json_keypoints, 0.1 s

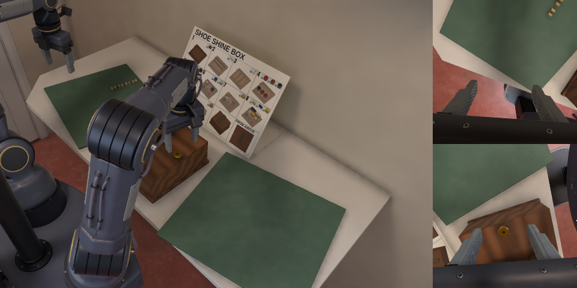R 395 -107 1101, 0 0 -100, -96 27 0, 68. L 356 407 1119, 0 0 -100, 26 -96 0, 80. Base. Camera -108 -627 1825, 55 44 -71, 66 -75 5
{"right": {"points": [394.8, -107.2, 1220.5, 437.5, -118.8, 1100.6, 353.0, -95.0, 1100.4]}, "left": {"points": [355.9, 406.8, 1239.2, 368.8, 358.4, 1119.2, 342.4, 455.3, 1119.2]}, "base": [0.0, 0.0, 0.000]}

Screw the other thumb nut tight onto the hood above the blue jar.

{"right": {"points": [384.1, -124.9, 1231.0, 448.2, -123.2, 1111.1, 320.5, -126.0, 1110.9]}, "left": {"points": [355.9, 407.0, 1239.1, 368.8, 358.6, 1119.1, 342.5, 455.5, 1119.2]}, "base": [0.0, -0.1, 0.000]}
